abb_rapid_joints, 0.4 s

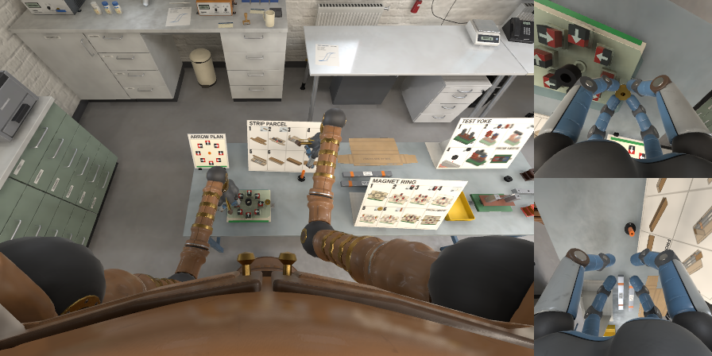R joints -41 18 51 96 -14 -106 32, 626 -237 236, 0 0 -100, 71 -71 0, 46, tips 0 -32 179, 32 0 179, 0 33 179, -32 0 179. L joints -19 -6 12 94 2 -88 -17, 487 195 70, 0 -1 -100, -91 42 0, 25, tips 0 22 178, 22 0 179, 0 -22 179, -22 0 178. Torso joints 742. Base. Head 0 63. Camera 99 0 1106, 45 0 -89, 0 -100 0
T_ROB_R: MoveAbsJ [-41.4,17.9,51.4,95.7,-14.2,-106.4,32.2], vmax, fine, tool0;
T_ROB_R: g_MoveTo 45.6;
T_ROB_R: Set_thumb [0.0,-32.5,178.5];
T_ROB_R: Set_index [32.3,-0.2,179.0];
T_ROB_R: Set_middle [0.2,32.7,178.6];
T_ROB_R: Set_ring [-32.5,0.0,179.3];
T_ROB_L: MoveAbsJ [-19.4,-6.0,11.7,93.8,1.6,-87.9,-16.9], vmax, fine, tool0;
T_ROB_L: g_MoveTo 24.7;
T_ROB_L: Set_thumb [0.0,22.4,178.5];
T_ROB_L: Set_index [22.4,0.0,178.8];
T_ROB_L: Set_middle [-0.4,-21.8,178.8];
T_ROB_L: Set_ring [-22.1,0.1,178.2];
Set_torso [741.5];
Set_base [0.0,0.0,0.0];
Set_head [-0.1,63.0];

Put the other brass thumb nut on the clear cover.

T_ROB_R: Set_index [32.2,-0.2,179.0];
T_ROB_R: Set_middle [0.2,32.4,177.9];
T_ROB_R: Set_ring [-32.4,0.0,179.3];
T_ROB_L: MoveAbsJ [-20.9,-5.9,13.0,93.5,1.7,-87.9,-46.4], vmax, fine, tool0;
T_ROB_L: g_MoveTo 10.0;
T_ROB_L: Set_thumb [0.0,14.3,174.8];
T_ROB_L: Set_index [11.3,1.8,173.6];
T_ROB_L: Set_middle [0.5,-8.9,172.1];
T_ROB_L: Set_ring [-12.1,0.0,173.3];
